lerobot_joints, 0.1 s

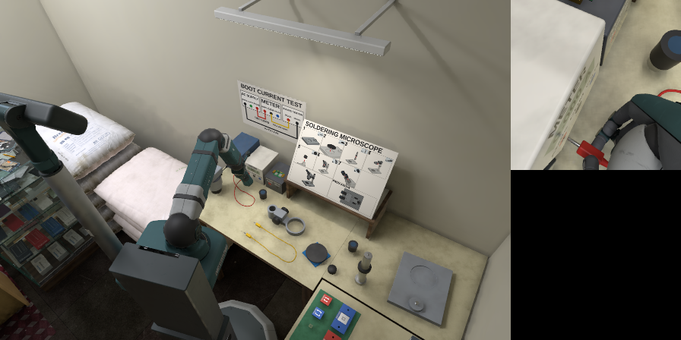R joints -3 70 83 11 130, 677 50 854, 56 49 -67, -30 -63 -72, 2, tips 19 34 107, 19 56 109, 7 46 62. Torso joints 809. Base. Camera -416 -466 2156, 64 26 -72, 28 -95 -9
{"j1.pos": -3.1, "j2.pos": 70.3, "j3.pos": 83.2, "j4.pos": 10.9, "j5.pos": 130.1, "grip.pos": 2, "thumb_x.pos": 18.7, "thumb_y.pos": 33.6, "thumb_z.pos": 106.9, "index_x.pos": 19.0, "index_y.pos": 55.6, "index_z.pos": 108.9, "middle_x.pos": 6.5, "middle_y.pos": 45.6, "middle_z.pos": 62.5, "t1.pos": 808.8, "forward.pos": 0.0, "left.pos": 0.0, "turn_left.pos": 0.0}

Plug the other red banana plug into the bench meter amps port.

{"j1.pos": -3.4, "j2.pos": 70.3, "j3.pos": 82.9, "j4.pos": 11.2, "j5.pos": 130.3, "grip.pos": 0, "thumb_x.pos": 21.2, "thumb_y.pos": 54.0, "thumb_z.pos": 94.6, "index_x.pos": 23.1, "index_y.pos": 35.0, "index_z.pos": 93.1, "middle_x.pos": 6.6, "middle_y.pos": 45.6, "middle_z.pos": 62.4, "t1.pos": 808.8, "forward.pos": 0.2, "left.pos": 0.0, "turn_left.pos": 0.0}
